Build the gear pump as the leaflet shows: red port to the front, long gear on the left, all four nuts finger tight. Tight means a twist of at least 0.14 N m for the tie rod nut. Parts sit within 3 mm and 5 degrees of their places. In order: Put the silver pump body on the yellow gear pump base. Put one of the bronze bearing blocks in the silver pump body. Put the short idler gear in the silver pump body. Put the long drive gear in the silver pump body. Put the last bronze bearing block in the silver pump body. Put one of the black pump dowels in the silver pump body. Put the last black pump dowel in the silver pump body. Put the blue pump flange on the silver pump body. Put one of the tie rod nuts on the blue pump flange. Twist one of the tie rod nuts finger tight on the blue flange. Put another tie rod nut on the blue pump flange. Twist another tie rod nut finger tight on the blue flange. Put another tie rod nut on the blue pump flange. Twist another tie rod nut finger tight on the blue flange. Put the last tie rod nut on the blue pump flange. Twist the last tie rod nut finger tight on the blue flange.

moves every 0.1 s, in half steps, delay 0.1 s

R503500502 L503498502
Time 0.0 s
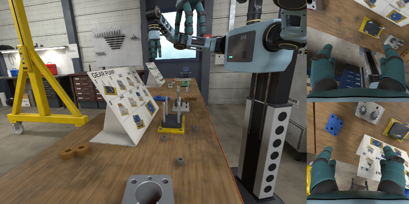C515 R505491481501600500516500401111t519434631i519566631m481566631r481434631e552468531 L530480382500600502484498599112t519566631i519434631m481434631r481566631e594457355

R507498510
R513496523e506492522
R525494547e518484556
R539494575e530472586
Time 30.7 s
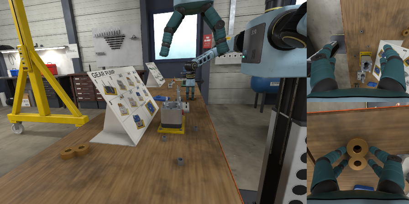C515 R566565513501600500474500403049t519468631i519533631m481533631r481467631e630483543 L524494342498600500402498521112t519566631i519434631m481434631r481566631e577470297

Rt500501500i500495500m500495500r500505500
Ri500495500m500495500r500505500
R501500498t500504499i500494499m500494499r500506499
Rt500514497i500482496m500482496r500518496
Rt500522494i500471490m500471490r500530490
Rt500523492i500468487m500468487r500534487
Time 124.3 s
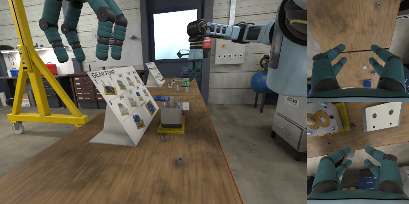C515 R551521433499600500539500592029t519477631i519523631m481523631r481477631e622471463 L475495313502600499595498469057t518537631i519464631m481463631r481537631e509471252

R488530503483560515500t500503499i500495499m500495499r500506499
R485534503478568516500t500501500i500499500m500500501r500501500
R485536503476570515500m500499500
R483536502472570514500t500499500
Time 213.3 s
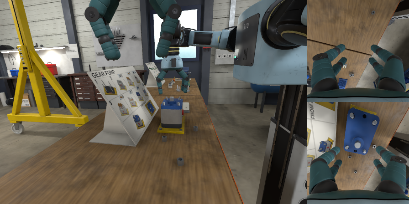C515 R518528399501600502599499510077t519454631i519547631m481547631r481452631e543471472 L495495309502600499600498507057t518537631i519464631m481463631r481537631e548472265

R477516402499410502500t500511500i500488500m500488500r500512500
R480524407499410502500t500512500i500488500m500488500r500512500
R485534418499408502500t500512500i500488500m500488500r500512500
R486544429496414502500t500511500i500488500m500488500r500512500
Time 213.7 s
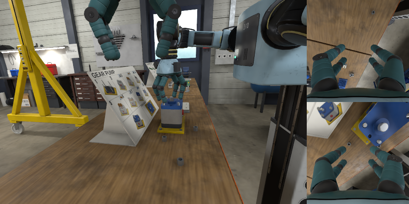C515 R514531382500600502581498559049t519468631i519534631m481534631r481465631e537473456 L495495309502600499600498506057t518537631i519464631m481463631r481537631e548472265

R490562444496438502500t500505500i500495500m500495500r500510500
R493580460t500503500i500495500m500495500r500505500
R497592478i500498499
R499594492t500505498i500492498m500492498r500505498
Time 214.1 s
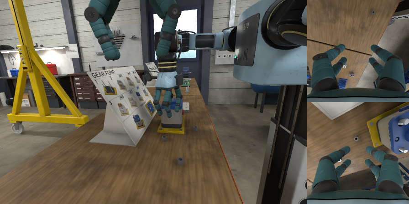C515 R511542372500600501557499582034t519475631i519526631m481525631r481474631e535479445 L495495309502600499600498506057t518537631i519464631m481463631r481537631e548471265

R502578501t500501500i500498500m500499500r500502500
R505556504
R505530504i500502501
R504512501
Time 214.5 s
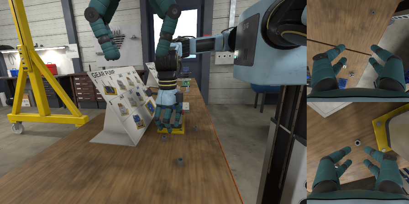C515 R511554372500600501557500582029t519477631i519523631m481523631r481476631e535485443 L495495309502600500600498506057t518537631i519464631m481463631r481537631e548471265

hold
hold
hold
R502516501500498500500
R500532503
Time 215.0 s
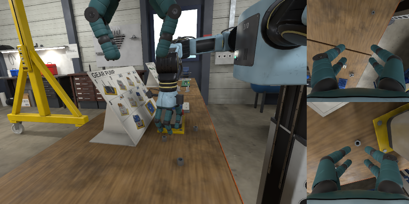C515 R511555371499600500557500582030t519477631i519523631m481523631r481476631e535486443 L495495309502600500600498507057t518537631i519464631m481463631r481537631e548471265

R499548502502496501500
R499552502
R502548501
R503536502
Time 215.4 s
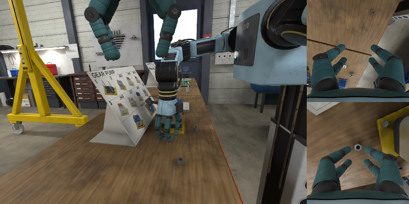C515 R511563371499600501555499583030t519477631i519523631m481524631r481476631e536489442 L495495309502600500600498506057t518537631i519464631m481463631r481537631e548471265

R503520502
R503508502
hold
hold
hold
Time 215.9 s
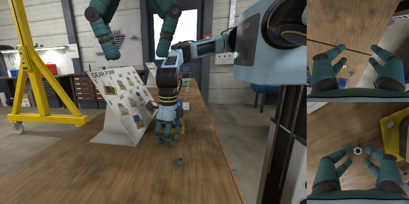C515 R511567371499600501555500583030t519477631i519523631m481524631r481476631e536492441 L495495309502600500600498506057t518537631i519464631m481463631r481537631e548471265

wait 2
Rt500505500i500495500m500495500r500505500
hold
Rt500505500i500495500r500505500
Rt500505500i500495500m500495500r500505500
Rt500505500i500495500m500495500r500505500
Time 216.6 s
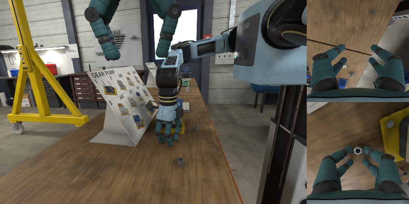C515 R511567371499600501555500583021t519481631i519519631m481520631r481481631e536492441 L495495309502600500600498506057t518537631i519464631m481463631r481537631e548471265

Rt500505500i500495500m500495500r500505500
Rt500505500i500495500m500495500r500505500
Rt500501500i500499500m500495500r500505500
Rm500495500r500505500
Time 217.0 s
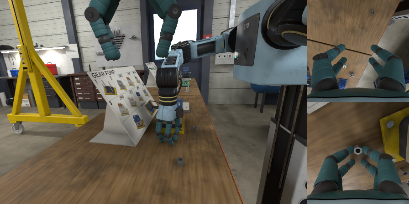C515 R511567371499600501555500583014t519485632i519516632m481514631r481486631e536491441 L495495309502600500600498506057t518537631i519464631m481463631r481537631e548471265

Rt500500499i500500499m500495500r500505500
Rm500495500r500505500
Rm500495500r500505500
Rm500495500r500505500
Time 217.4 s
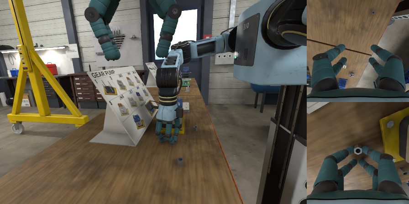C515 R511567371499600501555500583015t519485631i519516631m481509631r481491631e536491441 L495495309502600500600498506057t518537631i519464631m481463631r481537631e548471265

Rt500503499i500495498m500497498r500503498
R502500501t500508497i500486495m500490495r500510495
R502496501t500513494i500479491m500482489r500518489
R502488501t500514494i500478490m500480489r500520489
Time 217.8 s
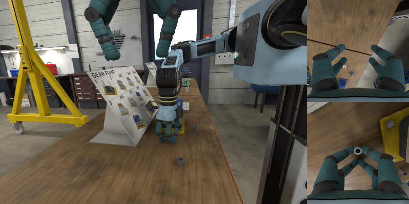C515 R511567371499600501555500583012t519486631i519515631m481506630r481494630e536492441 L495495309502600500600498506057t518537631i519464631m481463631r481537631e548471265

R502480501t500514494r500519489
R503478500
R503476500
R503480500
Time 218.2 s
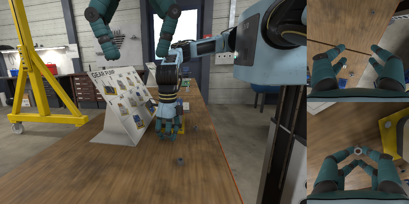C515 R511564371499600501555500583011t519487630i519514630m481506630r481495630e536490441 L495495309502600500600498506057t518537631i519464631m481463631r481537631e548471265

hold
hold
hold
hold
R505486504
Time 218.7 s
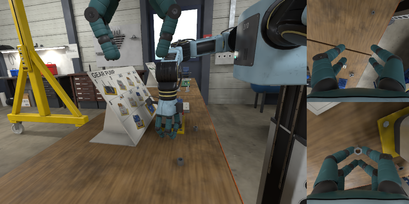C515 R511562371499600501555500583011t519487630i519514630m481506630r481495630e536489441 L495495309502600500600498507057t518537631i519464631m481463631r481537631e548471265

R508468506
R515438517500496500500
R524414531500492500500
R535398547500486500500
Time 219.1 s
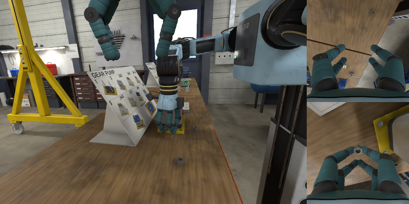C515 R512556372499600501555500584011t519487630i519514630m481506630r481495630e536487443 L495495309502600500600498506057t518537631i519464631m481463631r481537631e548471265

R544398561500480500500
R550402573500480497500
R549410580500480497500
R548422579502482497500
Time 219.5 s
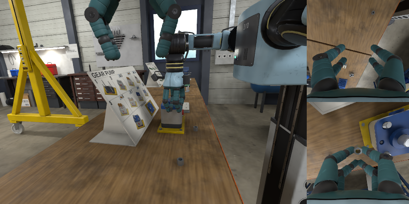C515 R519539382498600500546501589011t519487630i519514630m481506630r481495630e537478455 L495495309502600500600498506057t518537631i519464631m481463631r481537631e548471265

R544434571502482497500
R536452555502482497500
R528470542501484498500
R518496526501488498500
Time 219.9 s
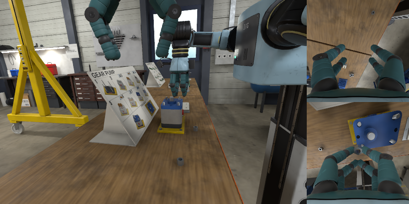C515 R525529393498600500537501593011t519487630i519514630m481506630r481495630e541473468 L495495309502600500600498506057t518537631i519464631m481463631r481537631e548472265

R511516516
R504528508
R502528504
hold
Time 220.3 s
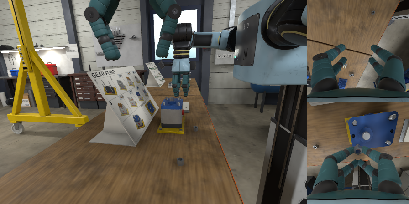C515 R527531396499600500533500594011t519487630i519514630m481506630r481495630e542473471 L495495309502600500600498507057t518537631i519464631m481463631r481537631e548472265

hold
hold
hold
R502500501
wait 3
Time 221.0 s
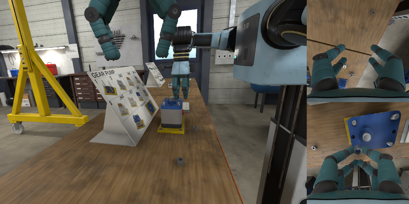C515 R527533396499600501533500594011t519487630i519514630m481506630r481495630e542474471 L495495309502600500600498506057t518537631i519464631m481463631r481537631e548472265

R508502499
R512506497
hold
hold
hold
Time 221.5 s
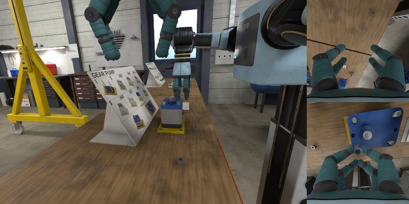C515 R528534395499600501533500594011t519487630i519514630m481506630r481495630e542475470 L495495309502600500600498506057t518537631i519464631m481463631r481537631e548472265

hold
R503500502
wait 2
R506500502497500500500
hold
R506500502
hold
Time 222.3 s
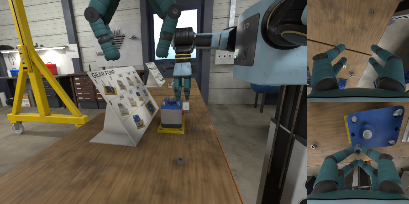C515 R528534395499600499533501594011t519487630i519514630m481506630r481495630e542475471 L495495309502600500600498506057t518537631i519464631m481463631r481537631e548472265

hold
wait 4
R504506501
R506512499
R506520499
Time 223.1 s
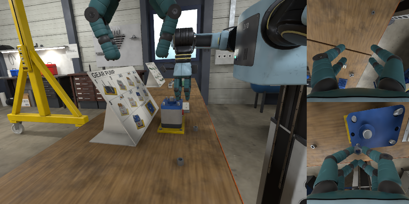C515 R529535395499600499533501594011t519487630i519514630m481506630r481495630e542475471 L495495309502600500600498506057t518537631i519464631m481463631r481537631e548472265

R504520498
R504520498
R504518501
R504512501
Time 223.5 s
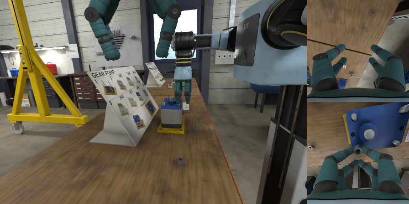C515 R529538395499600500533501594011t519487630i519514630m481506630r481495630e542477471 L495495309502600500600498506057t518537631i519464631m481463631r481537631e548472265

hold
hold
hold
R502504497498520499500
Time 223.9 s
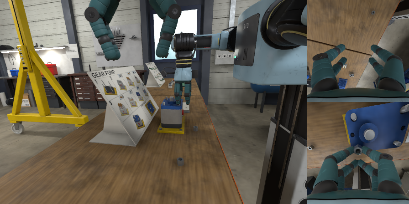C515 R529539395499600500533501594011t519487630i519514630m481506630r481495630e542477471 L495495309502600500600498506057t518537631i519464631m481463631r481537631e549472265

R502504494498542499500
R499504492498568499500
R494504491500586500500
R493504492500598500500e496494489
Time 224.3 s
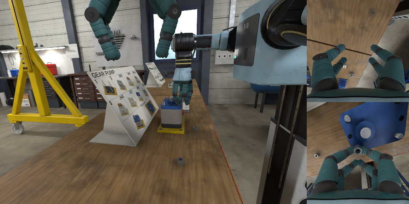C515 R528539394499600500556501583011t519487630i519514630m481506630r481495630e541477470 L495495309502600500600498506057t518537631i519464631m481463631r481537631e549472265

R492504491498600499500
R492504494498590499500
R492504497498574499500
R497504498500548500500
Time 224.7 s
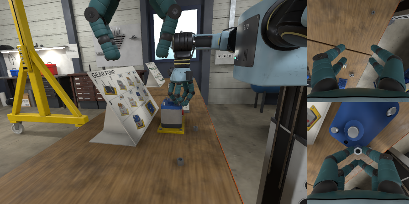C515 R527539393499600500591501542011t519487630i519514630m481506630r481495630e541476468 L495495309502600500600498506057t518537631i519464631m481463631r481537631e548472265

R500504500
hold
hold
hold
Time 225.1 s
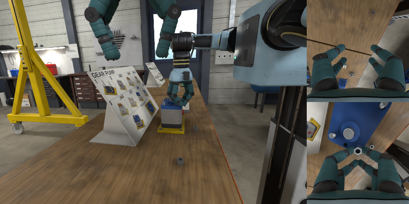C515 R526539393499600501596501527011t519487630i519514630m481506630r481495630e540476467 L495495309502600500600498506057t518537631i519464631m481463631r481537631e548472265

Rt500506498i500489496m500490495r500510495
Rt500501500i500501500m500499500r500499500
Rt500498500i500502500m500502500r500498500
Rt500496500i500504500m500504500r500496500
Rt500496500i500504500m500504500r500497500
Rt500497500r500497500
Rt500499500i500501500m500508500r500492500
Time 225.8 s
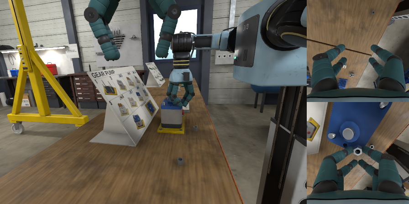C515 R526539393499600501596501527018t519483630i519517630m481509630r481491630e540477467 L495495309502600500600498507057t518537631i519464631m481463631r481537631e548472265

Rm500508500r500492500
Rm500507501r500492501
Rt500500501m500505501
R506496502500488500500i500500501
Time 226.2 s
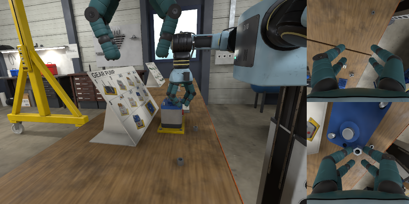C515 R526539393499600501596501527021t519482630i519519630m481516630r481484630e540477467 L495495309502600500600498506057t518537631i519464631m481463631r481537631e548472265

R510490503501468498500
R514488505501448498500
R512490507501436498500
R507496510500444500500
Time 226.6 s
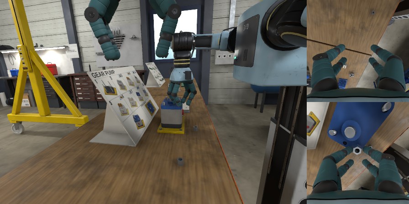C515 R527538393499600501591500541021t519481631i519519631m481519631r481482631e541476468 L495495309502600500600498506057t518537631i519464631m481463631r481537631e548472265

R498500516500464500500
R485502513
R470500507
R478498486
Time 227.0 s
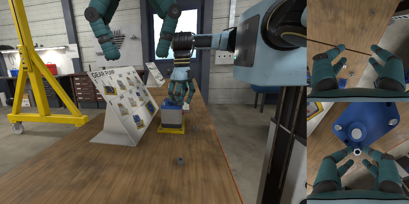C515 R526538395499600501578500563021t519481631i519519631m481519631r481482631e541476469 L495495309502600500600498506057t518537631i519464631m481463631r481537631e548472265

R510498457
R547498458
R573498487i500495498
R555498530i500491498
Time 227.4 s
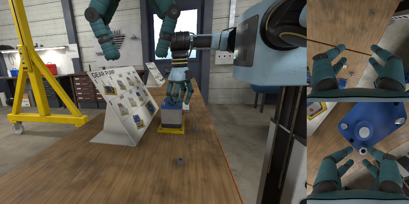C515 R526538391500600501578499563028t519481631i519526633m481519631r481482631e539476465 L495495309502600499600498506057t518537631i519464631m481463631r481537631e548472265

R510500563i500497499
R465502556
R434502517
R445504480t502508498
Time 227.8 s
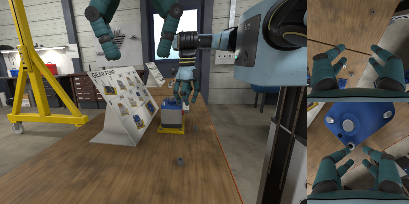C515 R531538395499600500577501564028t516474633i519519631m481519631r481482631e542476471 L496495308502600500600498507057t518537631i519464631m481463631r481537631e548472265

R490502444t501505498
R538500446t500501499
R570498481
R556498525i500491498
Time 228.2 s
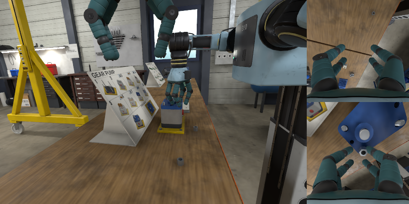C515 R526538391500600501578499563028t519482631i519526632m481519631r481482631e539477465 L494495310503600499600497506057t518537631i519464631m481463631r481537631e548472265

R513500565i500496499
R467500560i500499500
R436500521
R446500482
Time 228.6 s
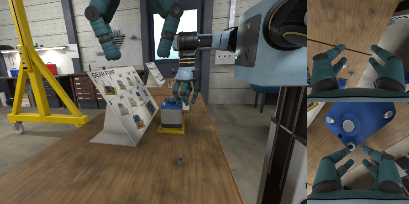C515 R530538395499600500577501563028t517474632i519519631m481519631r481482631e542477471 L496495308502600500600498507057t518537631i519464631m481463631r481537631e548472265

R494498442t501505499
R540496445t501501500
R570496481
R552498527i500492498e515492537
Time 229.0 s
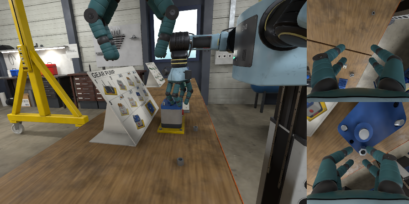C515 R526538391500600501578499563028t519482631i519526633m481519631r481482631e540477465 L494495310503600499600497506057t518537631i519464631m481463631r481537631e548472265

R509498564i500496499
R462500559i500499499
R435504523t500501500
R449506481t501508499
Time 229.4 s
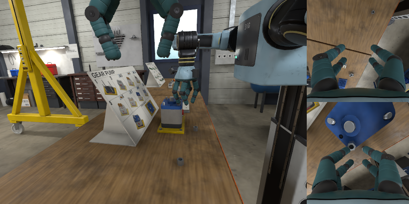C515 R530537395499600500577501563028t518474632i519519631m481519631r481482631e542476471 L495495308502600500600498507057t518537631i519464631m481463631r481537631e548471265

R497502445
R543500450t500501500i500500501
R573498487
R555498530i500493499
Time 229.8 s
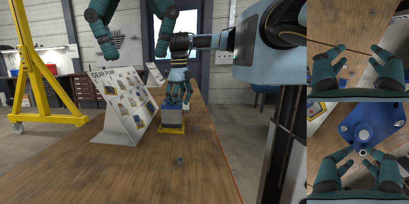C515 R526538392500600501578499563027t519482631i519525632m481519631r481482631e540477465 L494495310503600499600498506057t518537631i519464631m481463631r481537631e548472265

R509500564
R463500555
R434500517
R449502478t502510498
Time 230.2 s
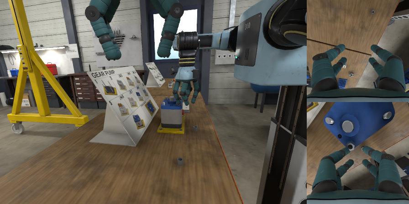C515 R530538395499600500577501564030t516473633i519519631m481519631r481482631e542476472 L496495308502600500600498507057t518537631i519464631m481463631r481537631e548471265

R493502440
R542502442t500501499
R573500480t500499500i500499500
R557500528i500492498
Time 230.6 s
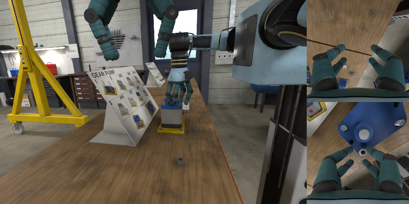C515 R526539391500600501578499563027t518482631i519526632m481519631r481482631e539477465 L494495310503600499600497506057t518537631i519464631m481463631r481537631e548472265

R511498568i500497499
R460498562i500499500
R429498521
R439502481t502509498
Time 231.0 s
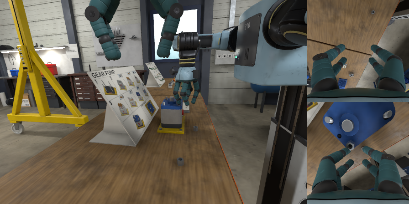C515 R531538395499600500577501563029t516473633i519519631m481519631r481482631e542477472 L496495308502600500600498507057t518537631i519464631m481463631r481537631e548471265

R489502442t501505499
R538500446
R569500482t501500500e499490494
R555500524t500499500i500491498e515492537
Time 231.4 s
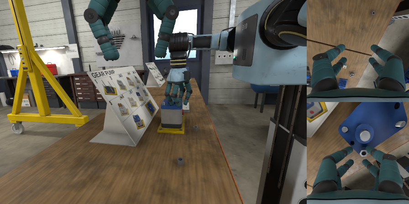C515 R525539391500600501578499563029t519482631i519527633m481519631r481482631e539477465 L494495310503600499600497506057t518537631i519464631m481463631r481537631e548472265

R511500558
R466500555i500498499
R436500521t500501500
R450500480t501507499
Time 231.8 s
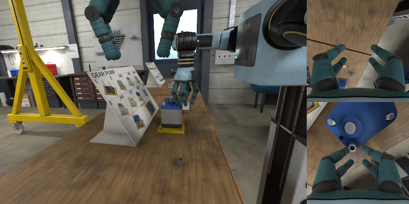C515 R529538395499600501578500563027t518475632i519519631m481519631r481482631e542476471 L495495308502600500600498507057t518537631i519464631m481463631r481537631e548472265

R493498440
R540498445t500501500
R570498481i500498500
R553498526i500490499
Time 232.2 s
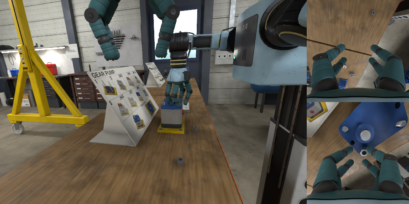C515 R525539391500600501578499563030t519482631i519528632m481519631r481482631e539477465 L495495310503600499600498506057t518537631i519464631m481463631r481537631e548472265

R511498564i500495499
R467500560i500498500
R439502521
R454502475t501507498
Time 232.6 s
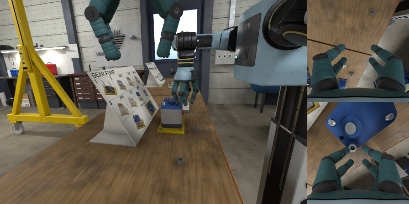C515 R529538396499600501578501563027t517475633i519519631m481519631r481482631e542476471 L495495308502600500600498507057t518537631i519464631m481463631r481537631e548472265

R499500436
R542498442t500501500
R570498481
R552498527i500490498
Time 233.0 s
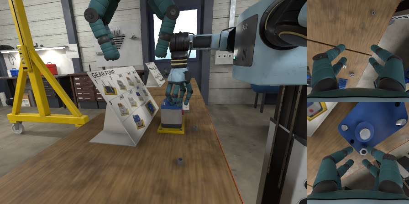C515 R526539391500600501578499563029t518482631i519527633m481519631r481482631e539477465 L495495310503600499600498506057t518537631i519464631m481463631r481537631e548472265

R509500567i500496499
R478500559i500499499
R473502515
R485502486
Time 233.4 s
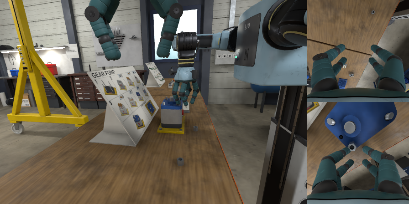C515 R530538395499600500577501563028t517474633i519518631m481519631r481482631e542477471 L495495308502600500600498507057t518537631i519464631m481463631r481537631e548472265

R498500476t501507498
Rt501504498
Rt500501499
Rt500499500
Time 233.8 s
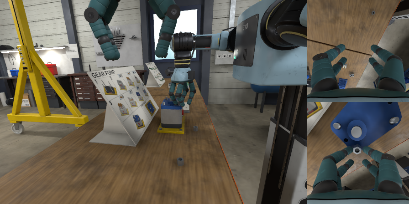C515 R528539393500600501578500563020t519482631i519519631m481519631r481482631e541477468 L495495309502600500600498506057t518537631i519464631m481463631r481537631e548472265

hold
hold
hold
hold
